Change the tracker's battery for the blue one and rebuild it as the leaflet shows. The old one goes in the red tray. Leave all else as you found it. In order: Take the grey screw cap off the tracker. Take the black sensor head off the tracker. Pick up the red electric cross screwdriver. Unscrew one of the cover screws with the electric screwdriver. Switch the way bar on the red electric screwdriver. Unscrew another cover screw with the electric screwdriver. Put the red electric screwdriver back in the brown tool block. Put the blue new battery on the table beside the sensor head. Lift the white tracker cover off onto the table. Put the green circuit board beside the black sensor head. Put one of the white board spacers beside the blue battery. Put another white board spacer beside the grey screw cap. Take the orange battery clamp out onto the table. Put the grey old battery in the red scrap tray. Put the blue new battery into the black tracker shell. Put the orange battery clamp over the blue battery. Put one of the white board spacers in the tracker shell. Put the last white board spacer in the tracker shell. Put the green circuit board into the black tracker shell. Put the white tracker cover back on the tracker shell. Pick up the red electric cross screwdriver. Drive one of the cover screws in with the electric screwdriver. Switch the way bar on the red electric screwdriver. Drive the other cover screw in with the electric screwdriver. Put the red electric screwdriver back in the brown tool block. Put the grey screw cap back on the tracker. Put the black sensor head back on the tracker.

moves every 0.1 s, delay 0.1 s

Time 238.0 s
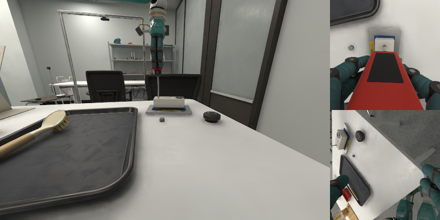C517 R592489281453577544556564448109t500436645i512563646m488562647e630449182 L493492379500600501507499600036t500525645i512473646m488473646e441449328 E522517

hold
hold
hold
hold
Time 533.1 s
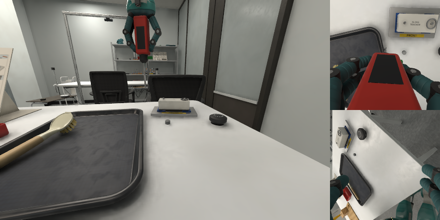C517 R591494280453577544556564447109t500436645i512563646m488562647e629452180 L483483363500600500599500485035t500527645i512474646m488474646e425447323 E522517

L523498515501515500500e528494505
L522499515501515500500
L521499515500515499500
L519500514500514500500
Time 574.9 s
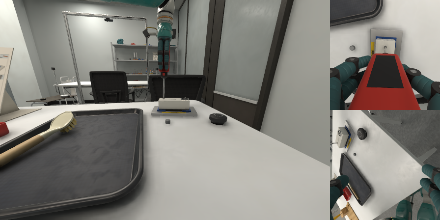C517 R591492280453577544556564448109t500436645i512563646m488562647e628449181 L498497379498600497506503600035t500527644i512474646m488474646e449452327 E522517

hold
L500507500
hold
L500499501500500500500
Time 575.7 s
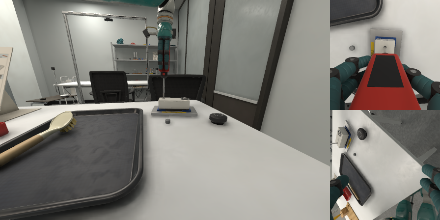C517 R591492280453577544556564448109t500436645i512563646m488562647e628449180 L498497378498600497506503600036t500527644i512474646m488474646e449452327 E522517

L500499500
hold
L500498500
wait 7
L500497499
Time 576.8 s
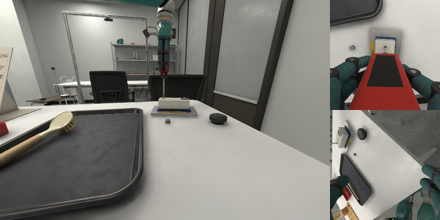C517 R591492280453577544556564448109t500436645i512563646m488562647e628449180 L498497379498600497506503600036t500527644i512474646m488474646e449452327 E522517

L500496499
L500493500
L500491500
L501491499
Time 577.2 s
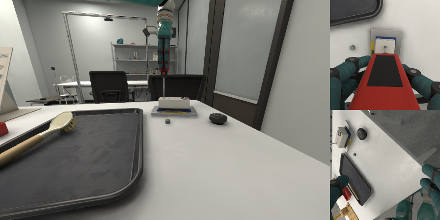C517 R591492280453577544556564448109t500436645i512563646m488562647e628449180 L498495379498600497506503600036t500527644i512474646m488474646e450451326 E522517

L504492499
L510493498
L517494497
L526496497
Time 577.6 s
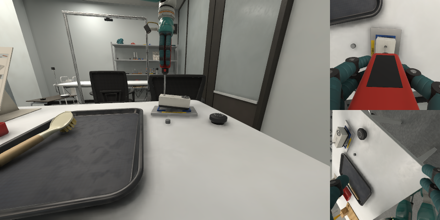C517 R591492280453577544556564448109t500436645i512563646m488562647e628449180 L501493378498600497506503600036t500527644i512474646m488474646e454450326 E522517

L532499498
L535501498
L533502498
L523502499
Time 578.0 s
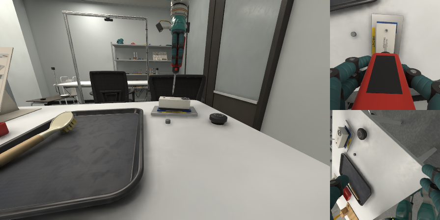C517 R591493280453577544556564447109t500436645i512563646m488562647e628449180 L515492377497600497506503600036t500527644i512474646m488474647e473450322 E522517

L515501499
L509502500
L505501500
hold
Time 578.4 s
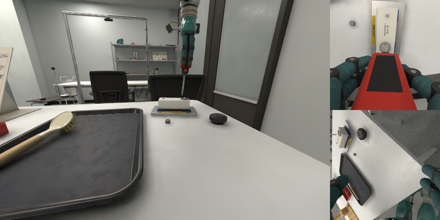C517 R591492280453577544556564447109t500436645i512563646m488562647e628449180 L520494377498600497506503600036t500527644i512474646m488474647e483451317 E522517

hold
hold
hold
hold
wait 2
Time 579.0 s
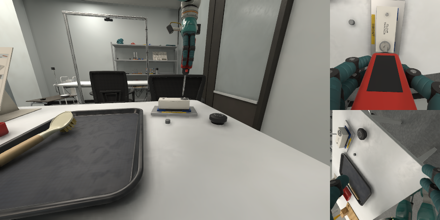C517 R591492280453577544556564448109t500436645i512563646m488562647e628449180 L521494377498600497506503600036t500527644i512474646m488474647e483451317 E522517

L502500500500500499500
L500500498501500497500
L499500498501500496500
L497499497501499496500
L499499498500500496500
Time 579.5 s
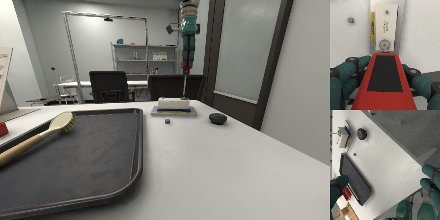C517 R591492280453577544556564448109t500436645i512563646m488562647e628449180 L520494377502600498506502600036t500527644i512474646m488474647e471451322 E522517

L499499498500500497500
hold
L500500499
hold
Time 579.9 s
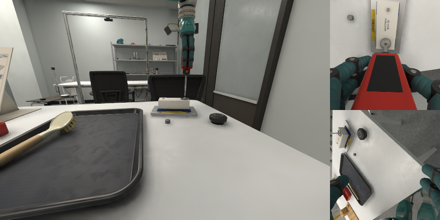C517 R591492280453577544556564448109t500436645i512563646m488562647e628449180 L521494376505600499506501600036t500527644i512474646m488474647e468451323 E522517

hold
L500499500
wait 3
L499498500
hold
hold
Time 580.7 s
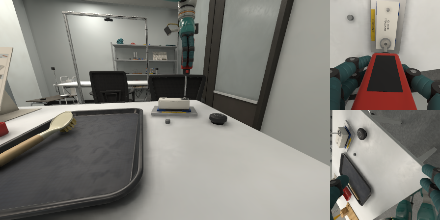C517 R591493280453577544556564448109t500436645i512563646m488562647e628449180 L520494376505600498506501600036t500527644i512474646m488474647e468451323 E522517

L500499500
hold
hold
hold
hold
hold
hold
hold
L500498500
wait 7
L500498500
hold
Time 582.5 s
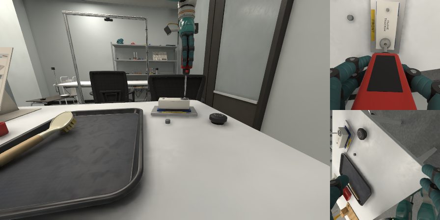C517 R591493280453577544556564448109t500436645i512563646m488562647e628449180 L521494376505600498506501600036t500527644i512474646m488474647e468451323 E522517

hold
hold
L500500499
hold
L500501500
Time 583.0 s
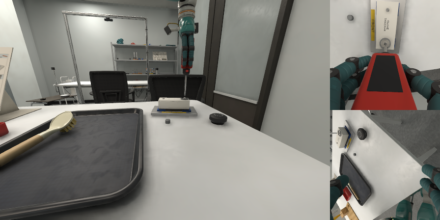C517 R591493280453577544556564448109t500436645i512563646m488562647e628449180 L521494376505600498506501600036t500527644i512474646m488474647e468451323 E522517

L500501500
L500501500
L500500500
L500501500
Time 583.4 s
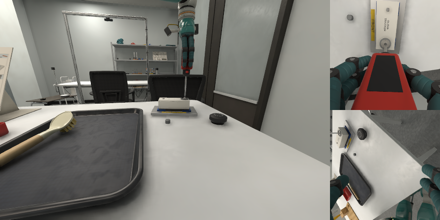C517 R591493280453577544556564448109t500436645i512563646m488562647e628449180 L521495376505600498506501600036t500527644i512474646m488474647e468451323 E522517

hold
L500501500
hold
L500501499
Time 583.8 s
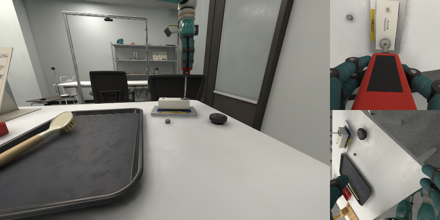C517 R591492280453577544556564448109t500436645i512563646m488562647e628449180 L521496376505600498506501600036t500527644i512474646m488474647e468452323 E522517

L500501499
L500501500
L500501500
hold
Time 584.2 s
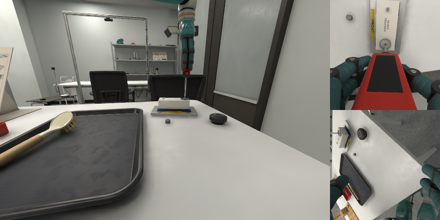C517 R591493280453577544556564448109t500436645i512563646m488562647e628449180 L521496376505600499506501600036t500527644i512474646m488474646e468452324 E522517

hold
L500499500
hold
hold
hold
hold
hold
L500500500
hold
hold
hold
L500501500
hold
L500500500
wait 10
L500499500
L500498500
L500497500
L500496500
L500496500
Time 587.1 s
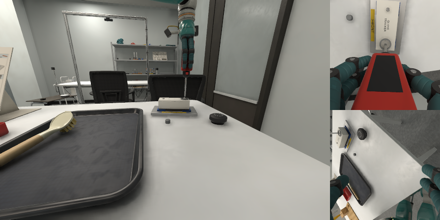C517 R591493280453577544556564448109t500436645i512563646m488562647e628449180 L521496376505600498506501600036t500527644i512474646m488474646e468452323 E522517

hold
hold
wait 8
L499499500
hold
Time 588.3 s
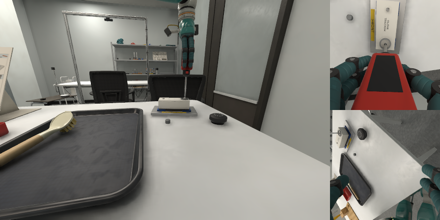C517 R591492280453577544556564448109t500436645i512563646m488562647e628449180 L521495376505600498506501600036t500527644i512474646m488474646e468452323 E522517

hold
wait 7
L500499499
hold
L499499499
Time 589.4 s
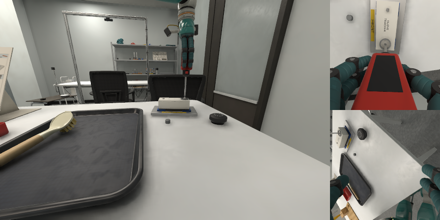C517 R591493280453577544556564448109t500436645i512563646m488562647e628449180 L521495376505600499506501600036t500527644i512474646m488474646e467452324 E522517

hold
hold
hold
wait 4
L499498500500500499500
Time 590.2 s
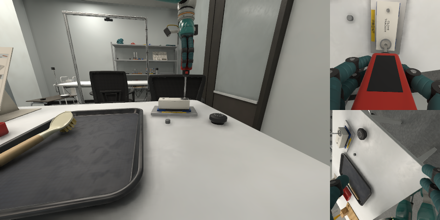C517 R591493280453577544556564448109t500436645i512563646m488562647e628449180 L520495376505600498506501600036t500527644i512474646m488474646e467452324 E522517

L497498501499500498500
L494499501499500497500
hold
hold
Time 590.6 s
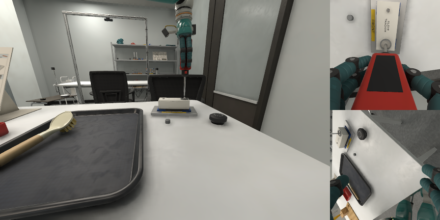C517 R591492280453577544556564448109t500436645i512563646m488562647e628449180 L519495376508600498506502600036t500527644i512474646m488474646e464452325 E522517

hold
hold
hold
hold
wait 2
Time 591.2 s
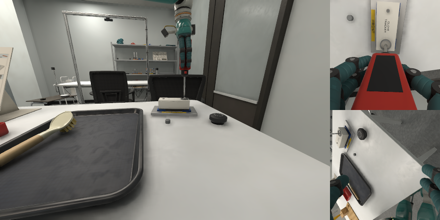C517 R591493280453577544556564448109t500436645i512563646m488562647e628449180 L519495376508600498506502600036t500527644i512474646m488474646e464452325 E522517

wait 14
L500499500
L501499501
hold
hold
hold
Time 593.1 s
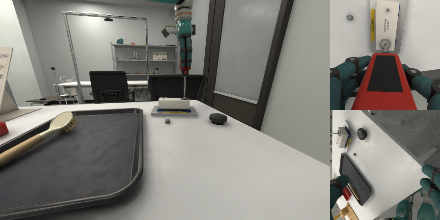C517 R591493280453577544556564448109t500436645i512563646m488562647e628449180 L519495377508600498506502600036t500527644i512474646m488474646e465452324 E522517

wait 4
L499500500
L500501500
L500501500
L500501499
hold
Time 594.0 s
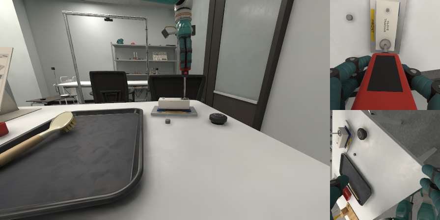C517 R591493280453577544556564448109t500436645i512563646m488562647e628449180 L519496377508600498506502600036t500527644i512474646m488474646e464452325 E522517

L500501500
hold
hold
hold
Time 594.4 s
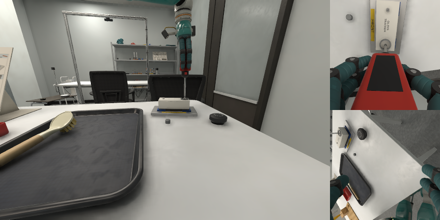C517 R591493280453577544556564448109t500436645i512563646m488562647e628449180 L519496377508600497506502600036t500527644i512474646m488474646e464453325 E522517

hold
L500501500
hold
hold
hold
hold
L500499500
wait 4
L500500500
L500502500
L500503500
hold
L500503500
L500504500
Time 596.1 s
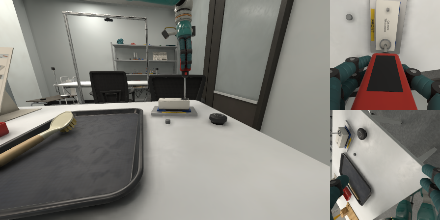C517 R591493280453577544556564448109t500436645i512563646m488562647e628449181 L519496377508600498506502600035t500527644i512474646m488474646e464453325 E522517

hold
hold
hold
hold
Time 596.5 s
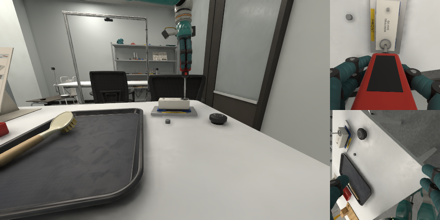C517 R591493280453577544556564448109t500436645i512563646m488562647e628449181 L519496377508600498506502600035t500527644i512474646m488474646e464453325 E522517

hold
hold
L500504501
hold
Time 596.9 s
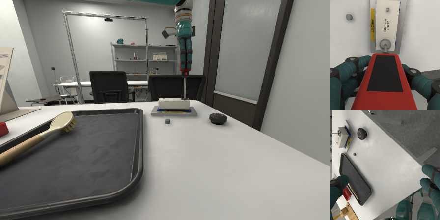C517 R591493280453577544556564448109t500436645i512563646m488562647e628449181 L519496377508600498506502600035t500527644i512474646m488474646e464453325 E522517

L501504500
hold
hold
L500504500
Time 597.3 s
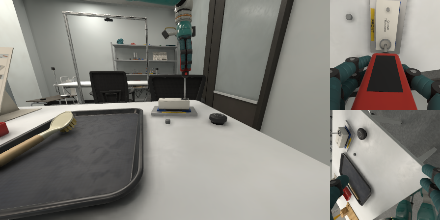C517 R591492280453577544556564448109t500436645i512563646m488562647e628449181 L519496377508600498506502600035t500527644i512474646m488474646e464453325 E522517

hold
hold
L500499501
hold
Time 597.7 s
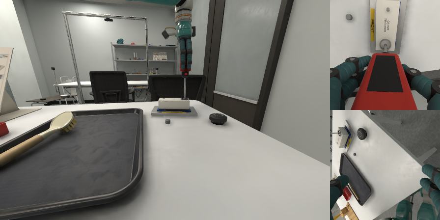C517 R591493280453577544556564448109t500436645i512563646m488562647e628449181 L519496377508600498506502600036t500527644i512474646m488474646e464453325 E522517

L501500500
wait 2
L500501500
L500503500
L500504500
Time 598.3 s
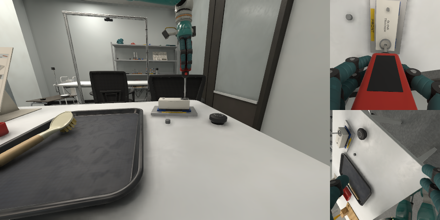C517 R591492280453577544556564448109t500436645i512563646m488562647e628449180 L519496377508600498506502600035t500527644i512474646m488474646e464453325 E522517

hold
L500505501
hold
L500506500
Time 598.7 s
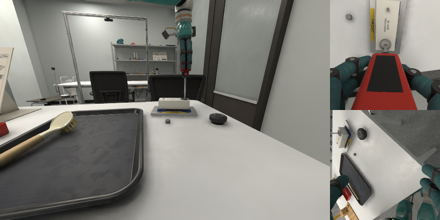C517 R591492280453577544556564448109t500436645i512563646m488562647e628449181 L519497377508600498506502600035t500527644i512474646m488474646e464453325 E522517

hold
hold
hold
hold
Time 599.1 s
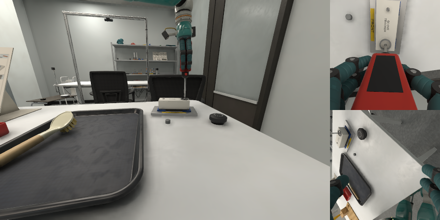C517 R591493280453577544556564448109t500436645i512563646m488562647e628449181 L519497377508600498506502600035t500527644i512474646m488474646e464453325 E522517

L500506501
hold
L501506500
hold
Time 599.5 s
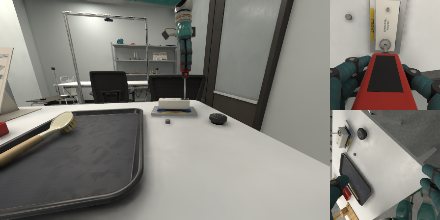C517 R591492280453577544556564448109t500436645i512563646m488562647e628449181 L519497377508600498506502600035t500527644i512474646m488474646e464453325 E522517

hold
L500507500
hold
L500506501
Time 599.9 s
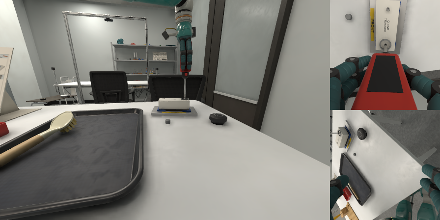C517 R591492280453577544556564448109t500436645i512563646m488562647e628449181 L519497377508600498506501600035t500527644i512474646m488474646e464453325 E522517

hold
hold
L500506500
hold
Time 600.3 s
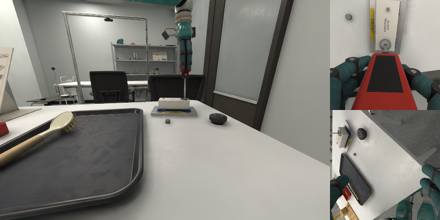C517 R591492280453577544556564448109t500436645i512563646m488562647e628449181 L519497377508600498506502600035t500527644i512474646m488474646e464453325 E522517

L500507500
hold
hold
L501507501
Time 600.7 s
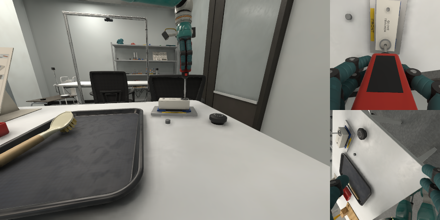C517 R591492280453577544556564448109t500436645i512563646m488562647e628449181 L519497377508600498505501600036t500527644i512474646m488475646e464453325 E522517

L501508500
hold
L500508501
hold
